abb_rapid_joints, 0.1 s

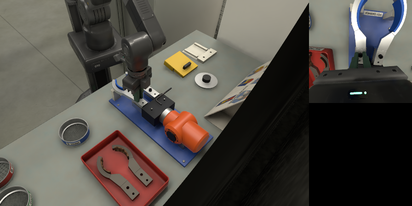R joints -4 39 90 0 51 -21, 548 -32 97, 0 0 -100, -43 90 0, 12. Torso joints 436. Base. Camera 1059 -277 723, -55 34 -76, 51 86 2
MoveAbsJ [-4.0,38.7,89.7,-0.3,51.2,-21.4], vmax, fine, tool0;
g_MoveTo 12.1;
Set_torso [436.4];
Set_base [0.0,0.0,0.0];

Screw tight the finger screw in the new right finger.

MoveAbsJ [-4.0,38.6,89.8,-0.4,51.4,5.2], vmax, fine, tool0;
g_MoveTo 8.6;
Set_base [-0.1,0.0,0.0];
